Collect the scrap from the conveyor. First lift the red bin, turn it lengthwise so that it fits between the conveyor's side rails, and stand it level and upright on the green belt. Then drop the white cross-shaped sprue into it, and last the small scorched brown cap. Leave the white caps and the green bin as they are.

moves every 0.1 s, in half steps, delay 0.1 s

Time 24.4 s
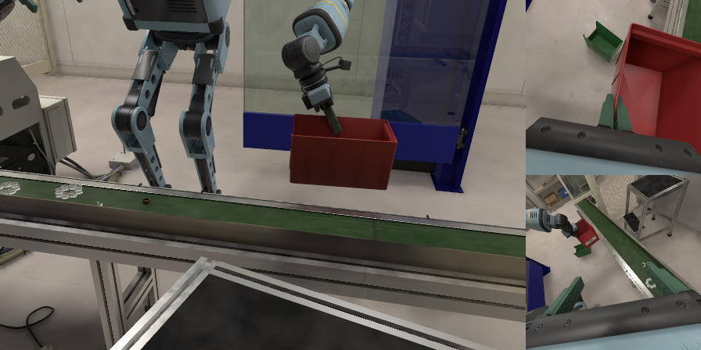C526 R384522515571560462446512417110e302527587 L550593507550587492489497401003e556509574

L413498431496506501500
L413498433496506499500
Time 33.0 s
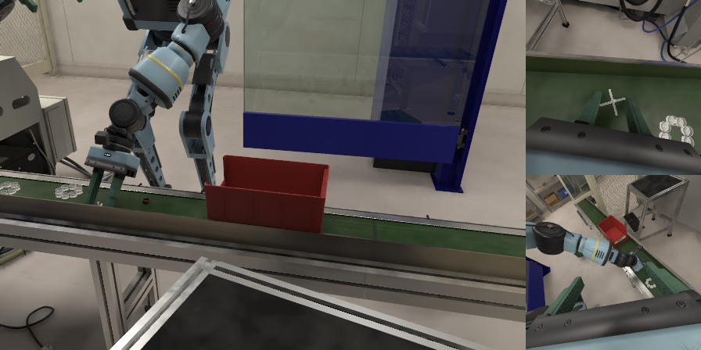C526 R384521515571560462446512417110e302527587 L412624459477579443407500537042e462529534

hold
hold
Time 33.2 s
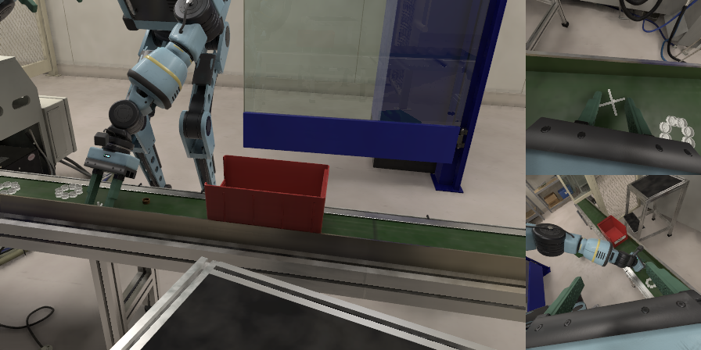C526 R384521515571560462446512417110e302527587 L412624459477579443407500537042e461530534

L502502501500498500460
L502502501500498500460
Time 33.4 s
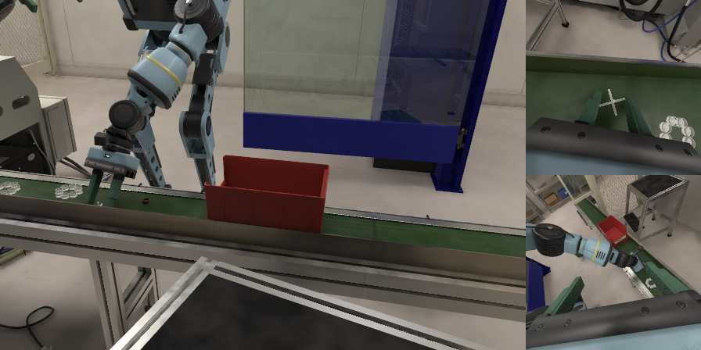C526 R384521515571560462446512417110e302527587 L412624459477579443407500537042e461530534

L499502502502500501461
hold
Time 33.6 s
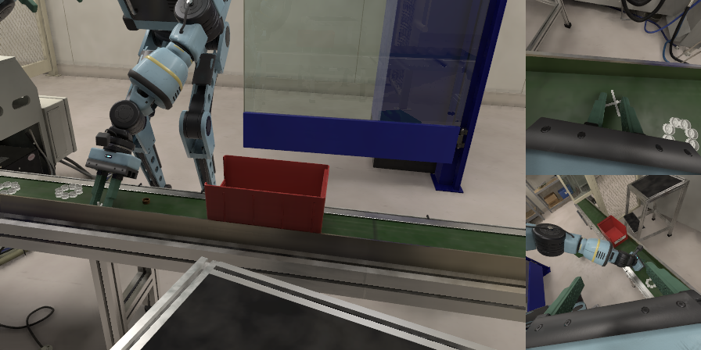C526 R384521515571560462446512417110e302527587 L413624458478579442407501536017e461530534

hold
hold
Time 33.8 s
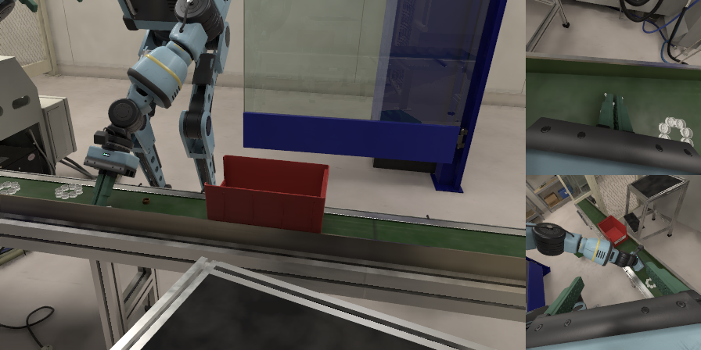C526 R384521515571560462446512417110e302527587 L412623458477579443407500537004e461529534

hold
hold
L501496502501498498500
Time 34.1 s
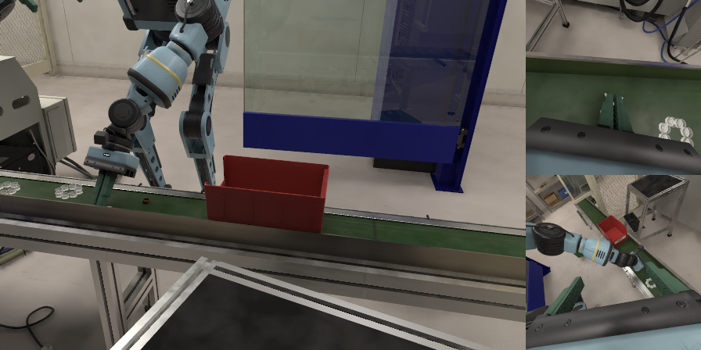C526 R384521515571560462446512417110e302527587 L412623458477579443407500537004e461529534

L506480502502496499500
L522456494504492501500
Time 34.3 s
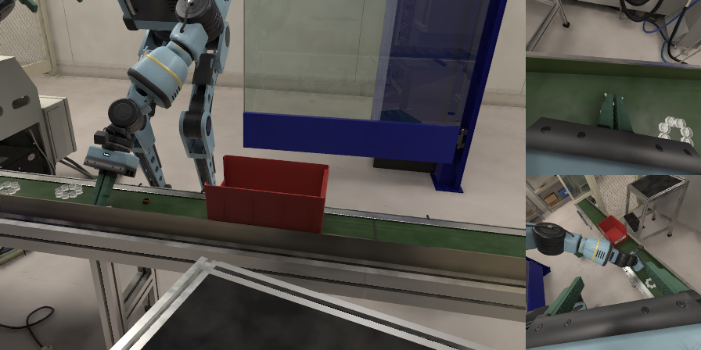C526 R384522515571560462446512417110e302527587 L412623459478579443407500536004e463529533

L542438491504490501500e591468454
L564436486504488499500e598460458
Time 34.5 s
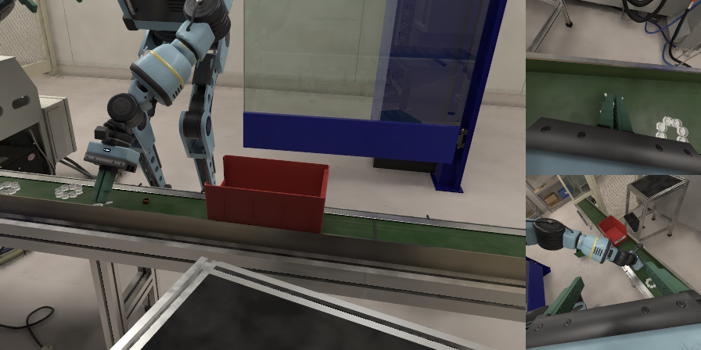C526 R384521515571560462446512417110e302527587 L414619458480580443406500534004e470528530

L583440483507486498500e598460467
L595442480506486500500e598460477
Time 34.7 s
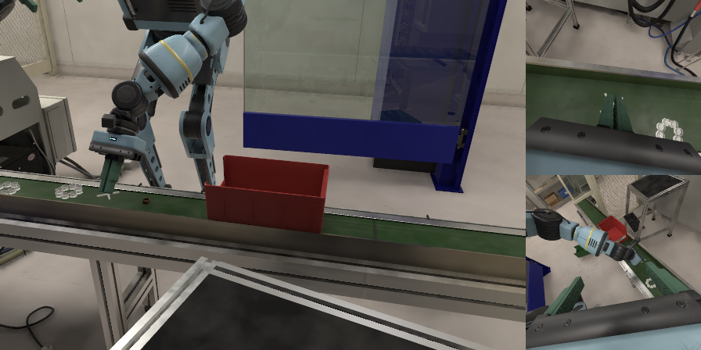C526 R384521515571560462446512417110e302527587 L420612457482580443404500529004e480524525

L597440479506486500500e592456483
L596442481506486500500e586456488
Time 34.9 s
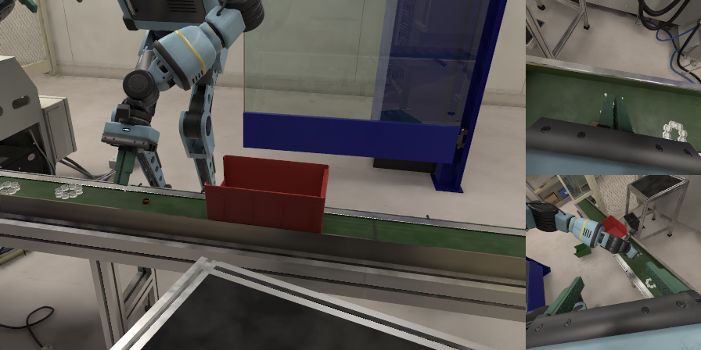C526 R384521515571560462446512417110e302527587 L430606455485582444403499524004e491519522

L596442481507486498500e581456493
L597444479505486497500e575456500
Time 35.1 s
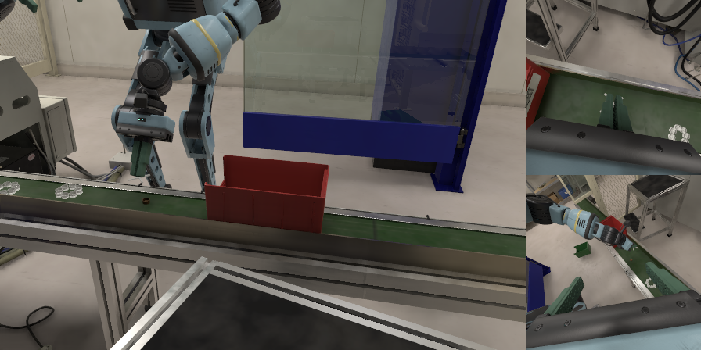C526 R384521515571560462446512417110e302527587 L440599453488583445402499519004e500515521

L599446479504484499500e569456504
L603456480506484500500e566462510
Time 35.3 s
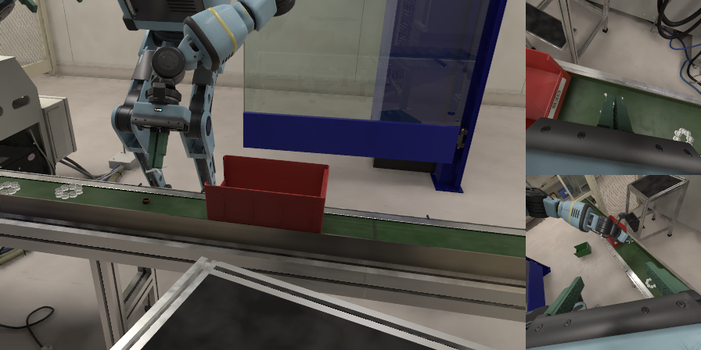C526 R384521515571560462446512417110e302527587 L451593451492584446401499514004e509510521

L605466479506486500500e559466512
L608478478506486500500e550472514
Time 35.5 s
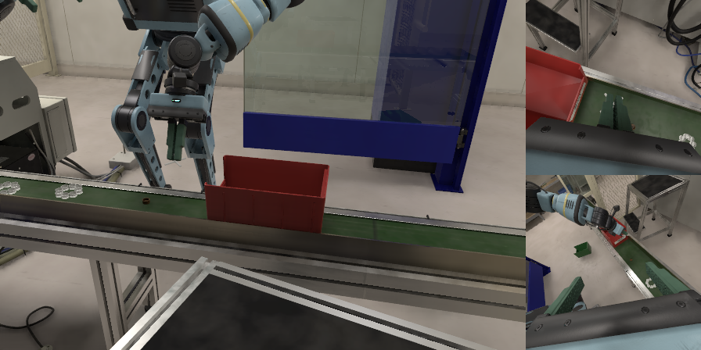C526 R384521515571560462446512417110e302527587 L462588449495585448400499507004e516506522

L610486476506486500500e544476514
L612496479507484498500e536482514
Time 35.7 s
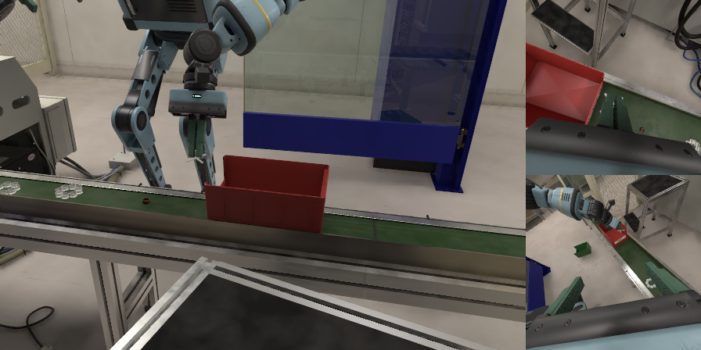C526 R384521515571560462446512417110e302527587 L473585447498586449400499502004e522502523

L611500481505484497500e531486515
L607508479504484499500e522492512
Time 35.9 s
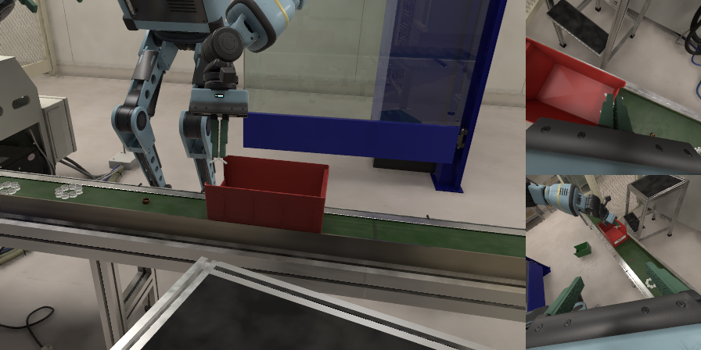C526 R384522515571560462446512417110e302527587 L486585445501588452400499496004e526500525

L603522480506484500500
L581546485504490499500
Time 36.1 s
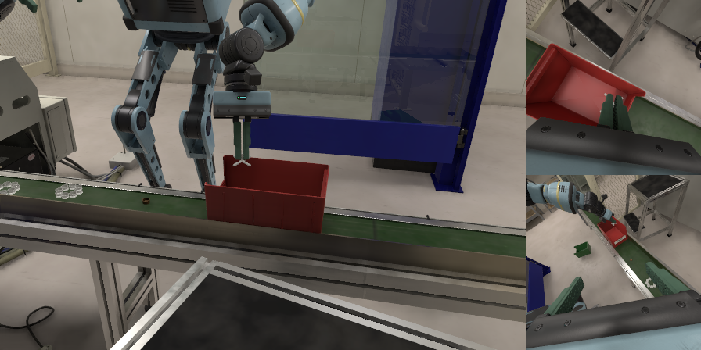C526 R384521515571560462446512417110e302527587 L497585443504588453400500490004e528499526

L553568489502496501500
L526578495500498500500
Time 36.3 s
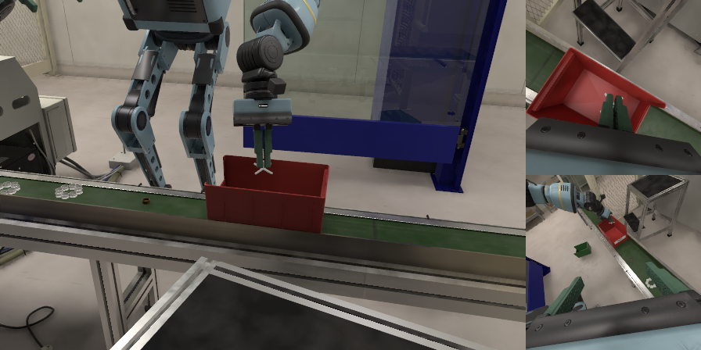C526 R384521515571560462446512417110e302527587 L507589441506589455401500486004e528501527

L509576498
L502558501
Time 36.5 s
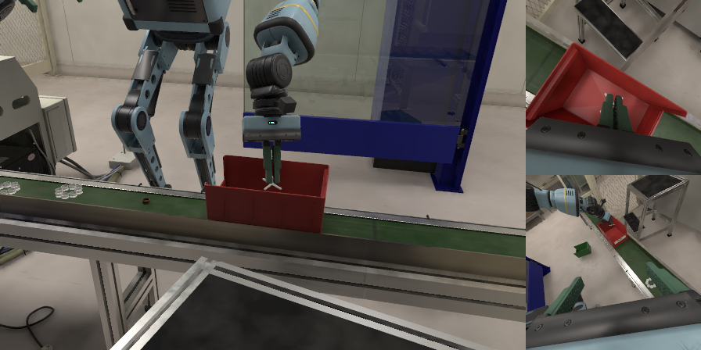C526 R384521515571560462446512417110e302527587 L510598440506589456401500485004e523506526

L500534500
L500516500
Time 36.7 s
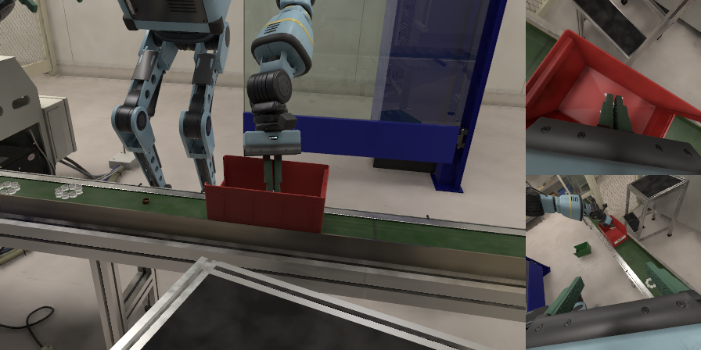C526 R384522515571560462446512417110e302527587 L511605440507589456401500485004e519511526

hold
L500502500
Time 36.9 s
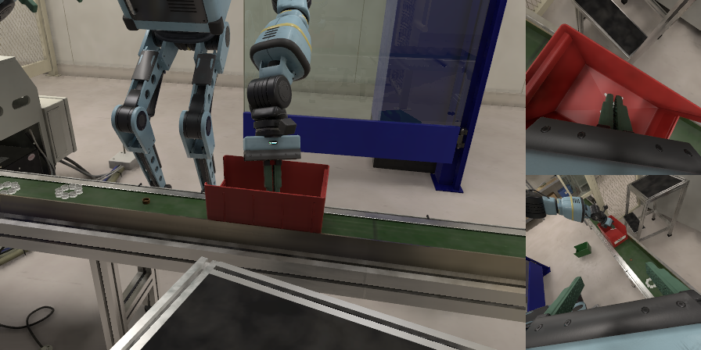C526 R384521515571560462446512417110e302527587 L511606440507589455401500485004e517512526

hold
hold
L498496499500500500538
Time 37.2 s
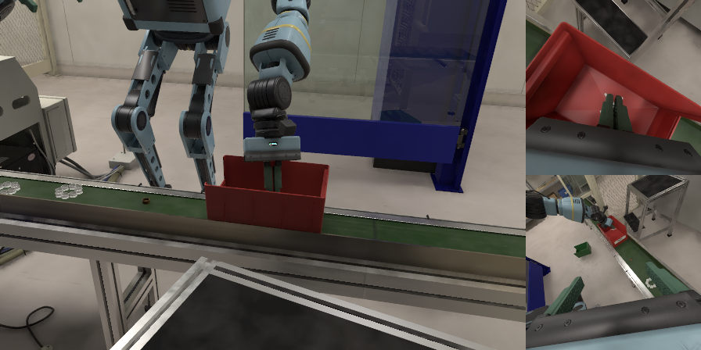C526 R384521515571560462446512417110e302527587 L511607440507589455401500485004e517512526

L498492499
L498486499
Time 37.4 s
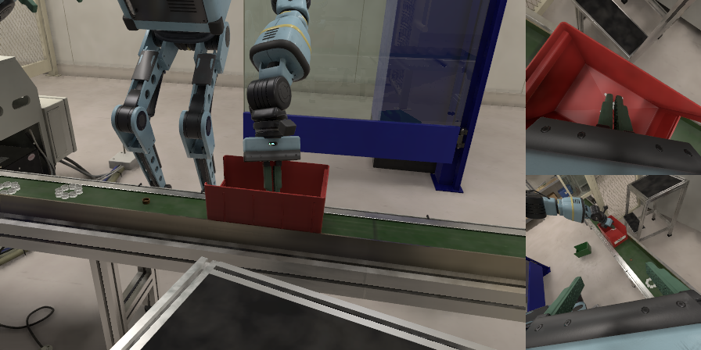C526 R384521515571560462446512417110e302527587 L511606440507589455401500485011e517512526

L498478501
L493454502500502500500
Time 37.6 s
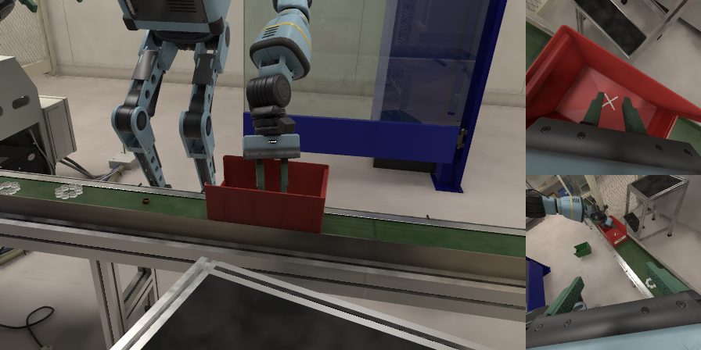C526 R384521515571560462446512417110e302527587 L510605440507589455401500485040e518511526

L484428504
L468416510500504500500e547444502
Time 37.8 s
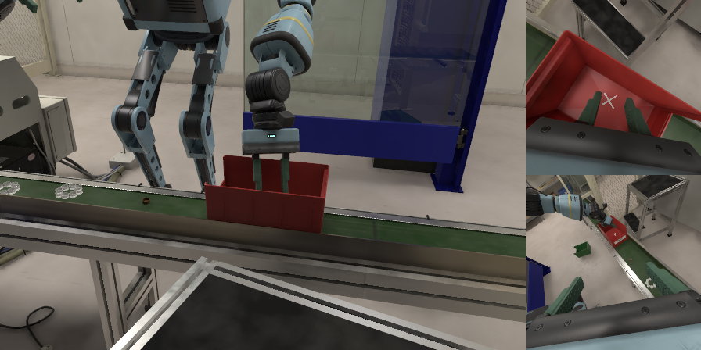C526 R384522515571560462446512417110e302527587 L510601440507589455401500486042e522508526

L449424521498508499500
L427452534498512499500
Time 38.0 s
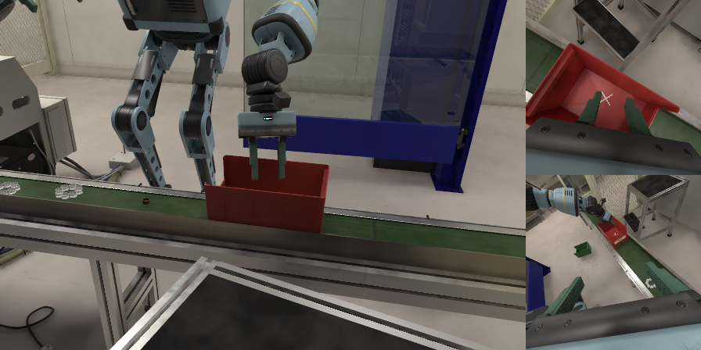C526 R384521515571560462446512417110e302527587 L507592441506589455401500487042e527502527

L412482542498514501500
L403496544498514501500
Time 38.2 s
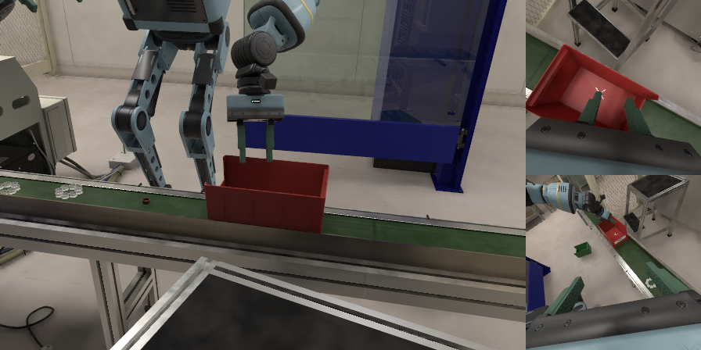C526 R384521515571560462446512417110e302527587 L499586445504588454400500491042e530499527

L402502546498514499500
L402506548498514501500e480512490
